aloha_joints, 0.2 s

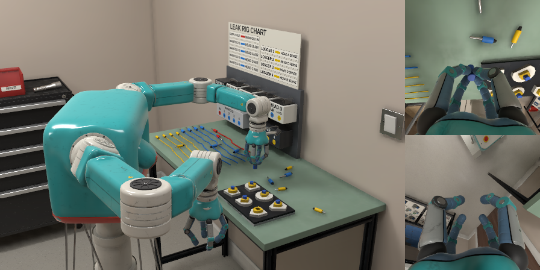R joints 67 82 -66 139 90 -83 62, 311 -290 100, 0 0 -100, 98 18 0, 41, tips 0 -28 123, 28 0 123, 0 27 123, -27 0 123. L joints 76 52 -69 88 -92 88 26, 512 237 85, -2 0 -100, 91 -42 -1, 11, tips 0 10 123, 12 0 122, 0 -14 123, -10 0 123. Torso joints 454. Base. Camera 291 -1264 752, 1 94 -35, 100 -2 -2
[1.318, 0.902, -1.203, 1.533, -1.600, 1.543, 0.449, 0.09, 0.000, 0.010, 0.123, 0.012, 0.000, 0.122, 0.000, -0.014, 0.123, -0.010, 0.000, 0.123, 1.164, 1.424, -1.143, 2.421, 1.569, -1.448, 1.079, 0.33, 0.000, -0.028, 0.123, 0.028, 0.000, 0.123, 0.000, 0.027, 0.123, -0.027, 0.000, 0.123, 0.454, 0.000, 0.000, 0.000]

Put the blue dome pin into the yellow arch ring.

[1.360, 0.758, -1.205, 1.458, -1.565, 1.568, 0.189, 0.00, 0.000, 0.000, 0.117, -0.003, -0.001, 0.114, 0.000, 0.005, 0.113, 0.004, -0.001, 0.114, 1.163, 1.424, -1.143, 2.421, 1.570, -1.448, 1.079, 0.32, 0.000, -0.028, 0.123, 0.028, 0.000, 0.124, 0.000, 0.027, 0.123, -0.027, 0.000, 0.123, 0.454, 0.000, 0.000, 0.000]
